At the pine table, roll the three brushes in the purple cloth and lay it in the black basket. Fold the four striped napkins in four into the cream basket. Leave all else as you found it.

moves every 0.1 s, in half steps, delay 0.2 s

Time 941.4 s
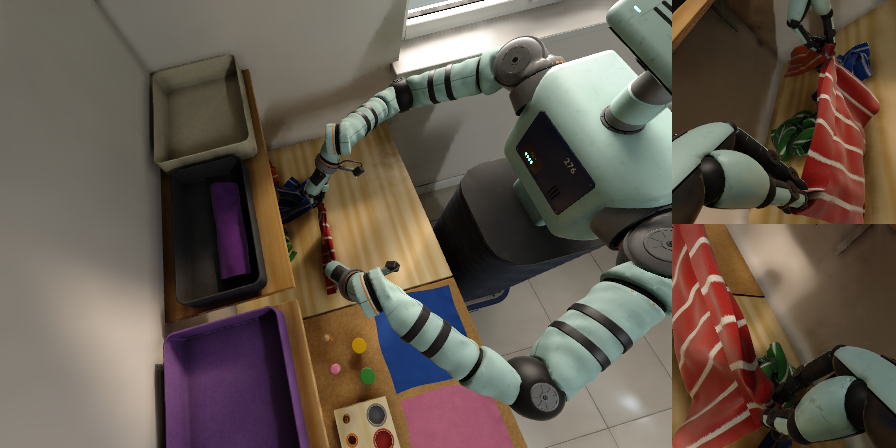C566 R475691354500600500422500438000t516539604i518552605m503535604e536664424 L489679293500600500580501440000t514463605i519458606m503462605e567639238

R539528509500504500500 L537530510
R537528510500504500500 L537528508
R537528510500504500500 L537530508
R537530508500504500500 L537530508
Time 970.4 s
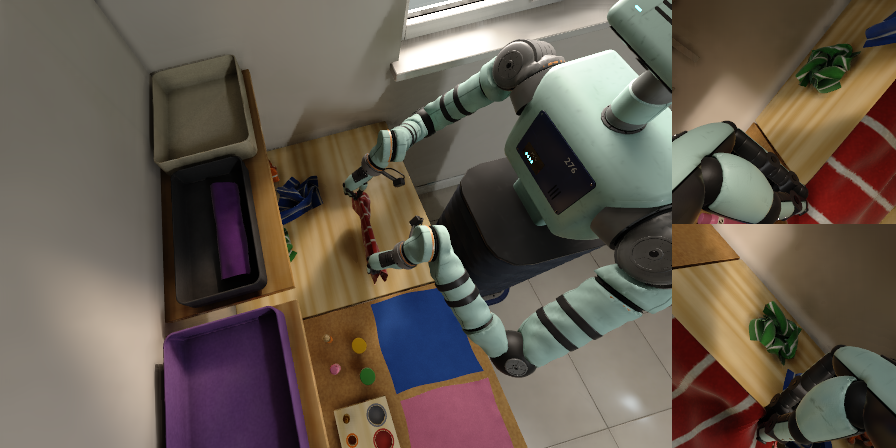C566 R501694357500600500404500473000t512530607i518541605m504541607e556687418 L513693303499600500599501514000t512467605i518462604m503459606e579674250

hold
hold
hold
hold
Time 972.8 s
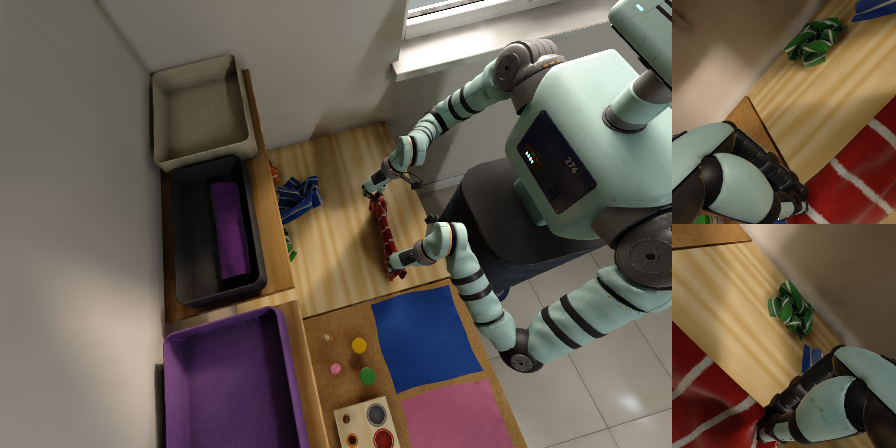C566 R514704361503600500403503477000t512530607i518541605m504541607e568692423 L527703306503600501597497524000t512467605i518462604m503459606e587682251

R480516495500500494500 L479518495503500492500
R477518494501500492500 L477518494503502492500
R477518494503500492500 L477518494503500492500
R477518492503500492500 L479518495503500492500
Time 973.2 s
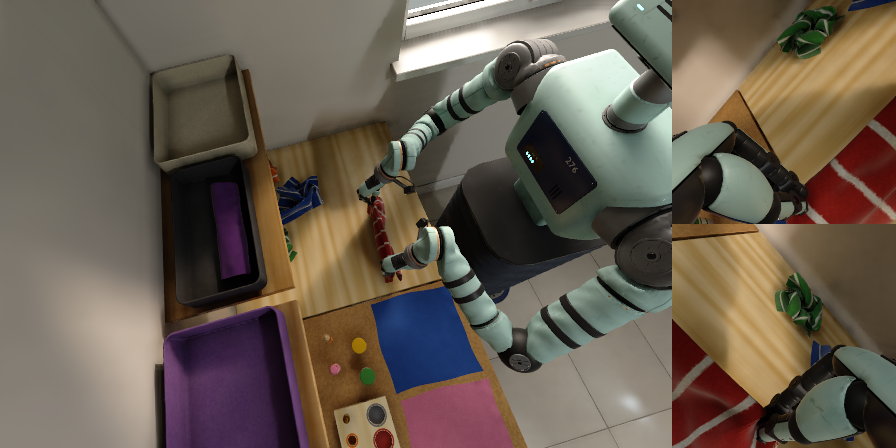C566 R511708360508600502403508477000t512530607i518541605m504541607e566692422 L523707305509600502597491523000t512467605i518462604m503459606e586681252

R479518495503500492500 L479518495503500492500
R479518495500500494500 L479518493503500492500
R479518495500500494500 L479518495502500494500
R479518495503500492500 L479518495502500494500
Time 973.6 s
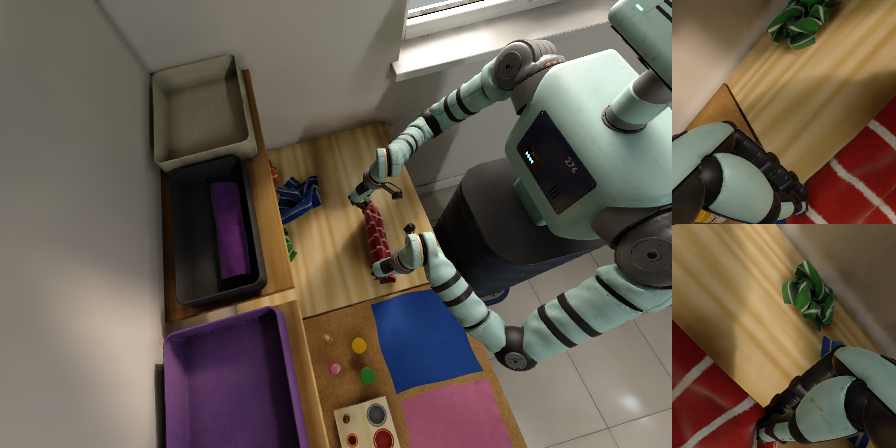C566 R505713358515599504404515477000t512530607i518541605m504541607e562690419 L518712304515599504596484523000t512467605i518462604m503459606e583679252

R479518495503500492500 L479518495503500492500
R477518494502500494500 L477518494503500492500
R477518494500500494500 L477518494500500494500
R479516495501500492500 L479518495500500494500
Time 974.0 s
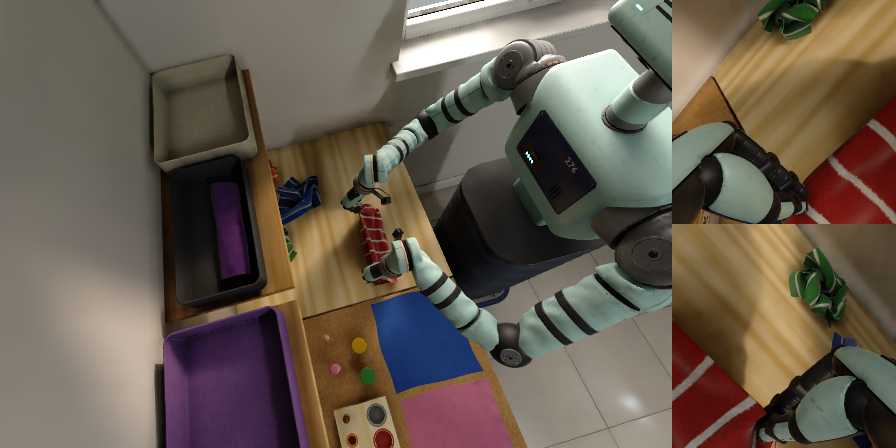C566 R500717357521598505405521477000t512530607i518541605m504541607e558689416 L513717303521598505595478523000t512467605i518462604m503459606e580678254

R480516495503500492500 L479516495503500492500
R479514495503500492500 L479514493503500492500
R479514495503500492500 L479516493503500492500
R479516495503500492500 L479516495503500492500
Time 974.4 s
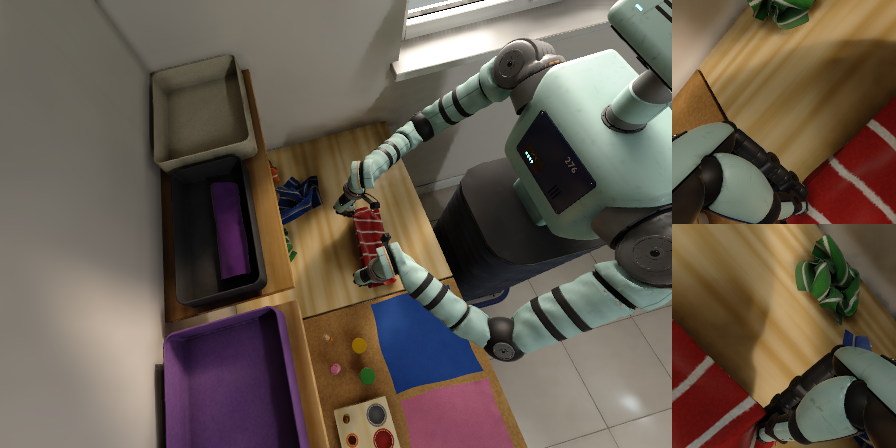C566 R495722356527596506407528478000t512530607i518541605m504541607e554687413 L507721302527596506593472522000t512467605i518462604m503459606e577676257

R479516495501500492500 L479516495503500492500
R479516495501500492500 L479514495503500492500
R479516495502500494500 L479514493503500492500
R479516495502500494500 L481516494503500492500
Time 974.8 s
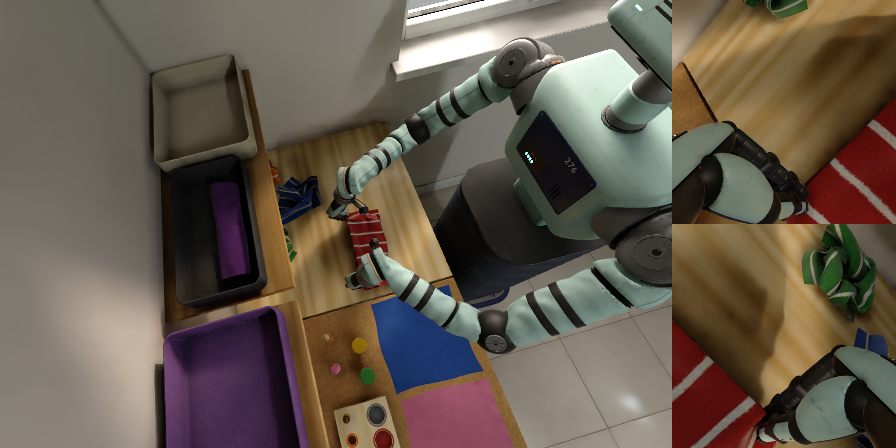C566 R490726355534594508409535478000t512530607i518541605m504541607e550684408 L502725301534594508591465521000t512467605i518462604m503459606e573674261

R481514494503500492500 L483516494500500494500
R489506496 L489506496
L498500499500500500500
hold
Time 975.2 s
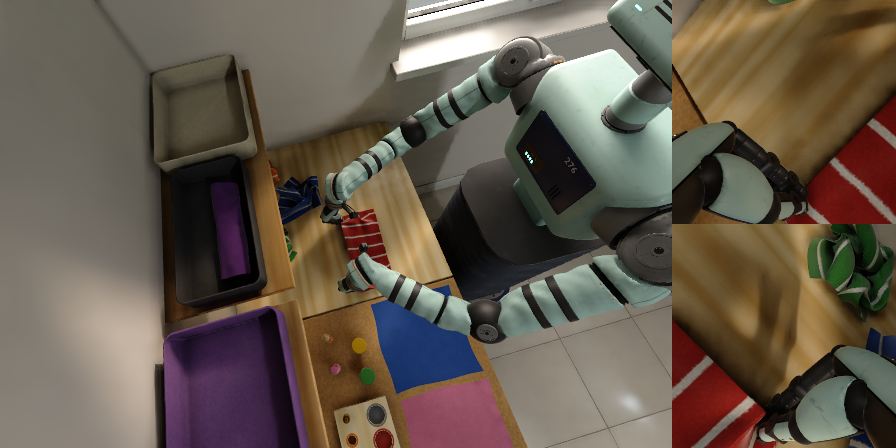C566 R485730354539591510411541479000t512530607i518541605m504541607e545680403 L498729299539591509589459521000t512467605i518462604m503459606e568671266

hold
L503496499
hold
hold
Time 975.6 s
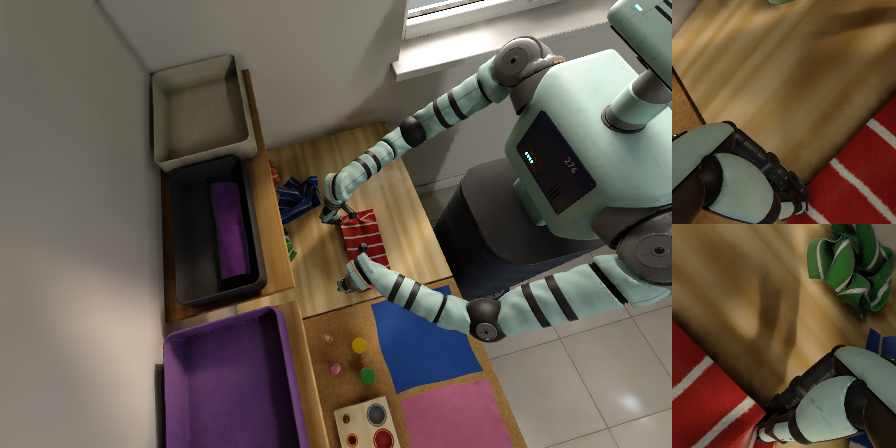C566 R485730354539592510411540479000t512530607i518541605m504541607e545680403 L498730299539591509589460521000t512467605i518462604m503459606e568671266

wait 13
Rt501517495i499493497m499495497 Lt501491497i499503499m501503499
Rt501507497i500502500m499503498 L502496501t501498499i500496501m500496500
Rt501496498i500512500m499512499 Lt501508500i500486502m500487500
Rt501491498i500517501m500515499 Lt500512500i500483501
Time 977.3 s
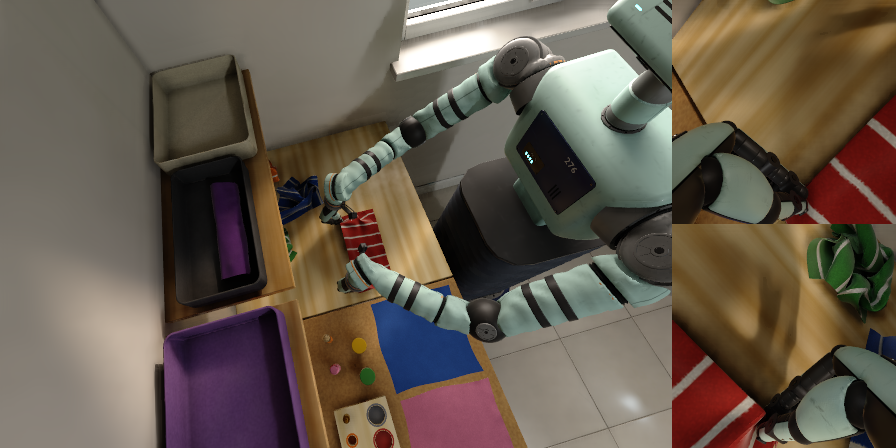C566 R485730354539592510411540479000t512530607i518541605m504541607e545680403 L498730299539591509589460521000t512467605i518462604m503459606e568671266

Rt500489498i499517499 Li501485501m500489500
Rt500492499i500510499m500508500 Li499490500m500493500
Rt500497500i500503500 Li499495500
hold
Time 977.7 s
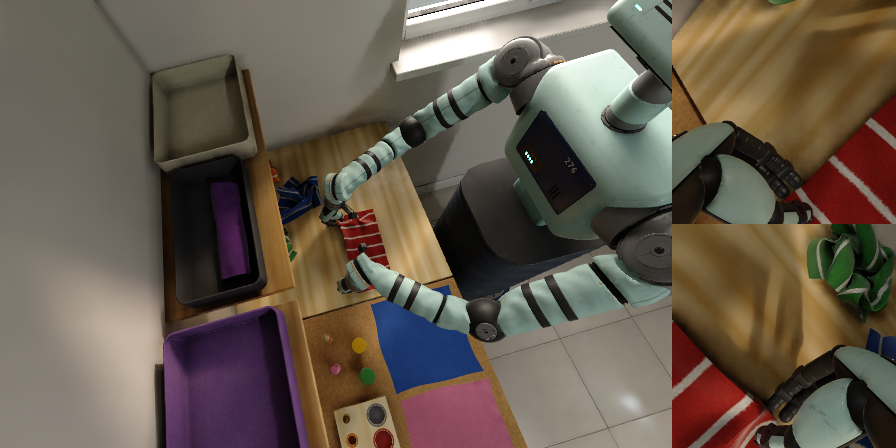C566 R485730354539592510411540479018t513524605i518555606m503554605e545680403 L497729299539591509589460521017t512476605i518447606m503447606e568671266

Ri500499500
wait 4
R500494500 L503494499
hold
L500496500
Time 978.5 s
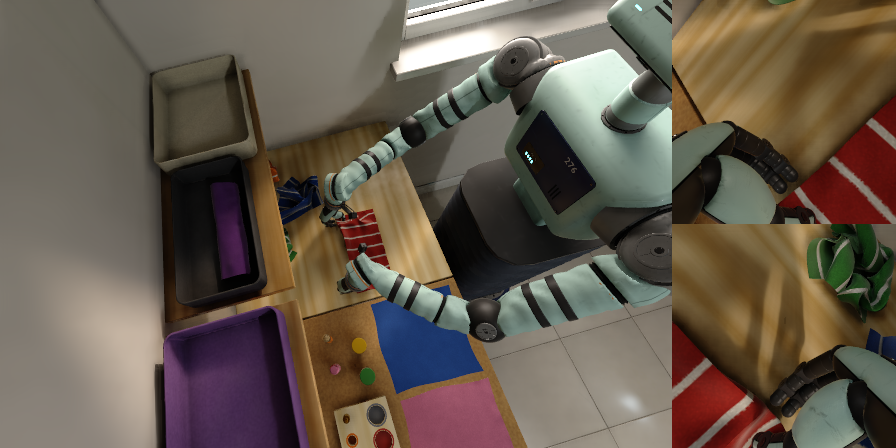C566 R485730354539592510411540479024t513521605i518557605m503558605e545680403 L497729299539591509589460521024t512479605i518442606m503442606e568671266

R503496499 L500496500
hold
hold
R504486501499498504500 L504486499499502504500
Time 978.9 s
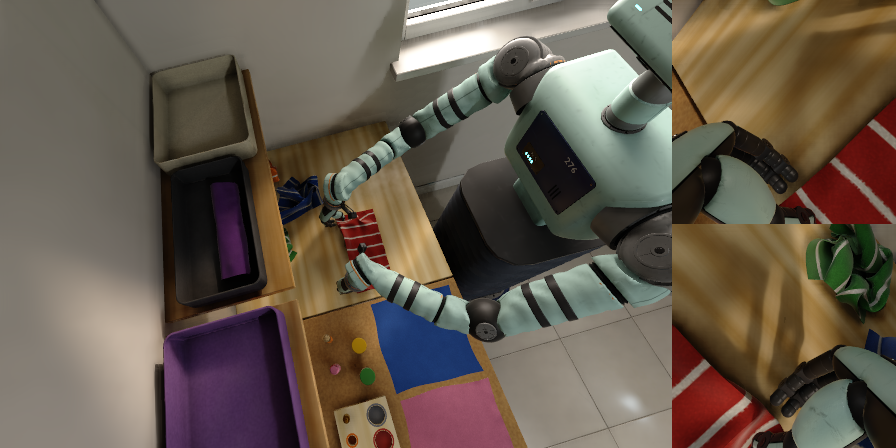C566 R485730354539592510411540479024t513521605i518557605m503558605e545679402 L497729299539591509589460521024t512479605i518442606m503442606e567671267

R504476501497494508500 L505476497499506508500
R504474501497492508500 L505474497499508508500
R506472502497492508500 L504474499499508508500
R506474502497492509500 L505474497499508508500
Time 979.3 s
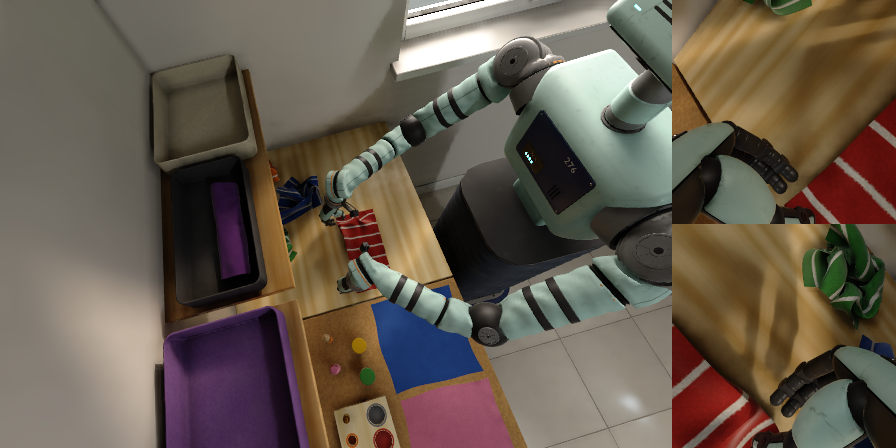C566 R485728354536593509410537476024t513521605i518557605m503558605e545680404 L497727299537593508591462519024t512479605i518442606m503442606e569671264

R504476501497492509500 L508476496499508510500
R511480499495484509500 L520476490499514510500
R518482496493474508500 L534478486501520511500e529504451
R523484493493472508500 L542478483502522511500
